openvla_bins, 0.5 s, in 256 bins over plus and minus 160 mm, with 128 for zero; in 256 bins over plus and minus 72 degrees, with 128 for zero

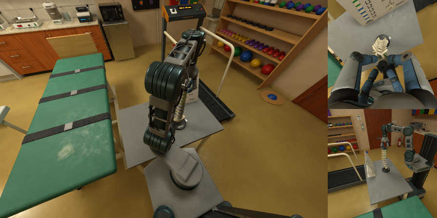R 130 -129 665, 0 62 78, 62 62 -49, 40, tips 0 -30 157, 30 0 158, 0 30 157, -29 0 158. Base. Head -22 52. Camera 857, 0 -62 -78

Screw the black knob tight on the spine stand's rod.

128 129 129 128 63 47 64 128 128 128 128 128 128 128 128 128 128 128 128 128 128 128 128 128
